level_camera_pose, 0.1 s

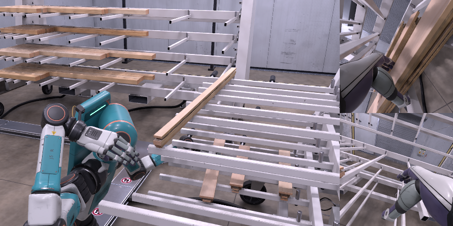R -144 485 893, 42 87 26, 86 -29 -42, 93, tips 15 -10 122, 21 103 119, 4 105 123, -13 105 119, -28 102 98. L 265 971 1706, 39 88 28, -90 29 33, 93, tips 15 7 122, 21 -101 120, 4 -102 123, -13 -102 120, -28 -100 100. Camera 1008, 0 36 93, 100 -1 0
R464621473542587526586471458093t500500500i500500500m500500500r500500500l500500500 L566743676539588528410529533093t500500500i500500500m500500500r500500500l500500500

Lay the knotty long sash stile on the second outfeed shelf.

L566744676536589529409526533088t500497500m500502500r500503500l500502502
